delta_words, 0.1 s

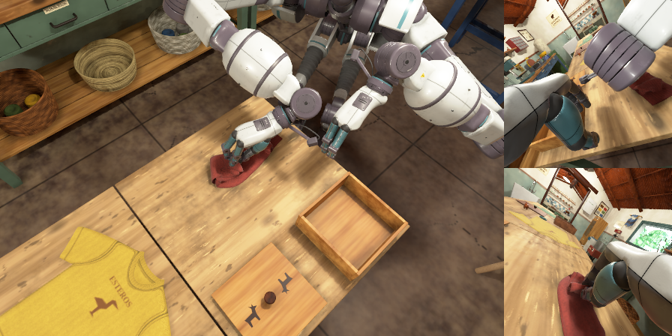R -20 805 488, -44 88 -16, -83 -47 -31, 0, tips 21 43 154, 27 64 155, 6 62 154. L 259 743 516, -11 98 -14, 61 17 77, 59, tips 21 -18 153, 30 -98 155, 5 -98 154. Camera 855, 3 87 50, 100 -4 0

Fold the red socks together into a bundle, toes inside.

R right 1 tipaway 0t504530489i501478490m501492496 L right 0t500500500i500500500m500500500
